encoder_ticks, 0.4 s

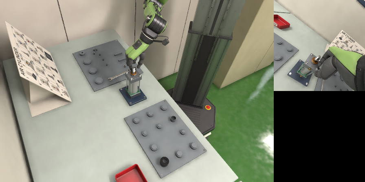R joints -10 31 122 -90 56, 400 -345 161, -3 -1 -100, 70 -71 -1, 8, tips 15 30 125, 16 63 126, 6 43 74, -10 40 66. Torso joints 901. Base. Camera 1123 -170 881, -62 -14 -77, -26 97 3
1940,2400,3438,1022,2689,8,15,30,125,16,63,126,6,43,74,-10,40,66,901,0,0,2048

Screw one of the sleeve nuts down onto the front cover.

1940,2399,3438,1021,2691,0,15,37,125,16,55,126,6,43,75,-10,40,66,901,0,0,2048
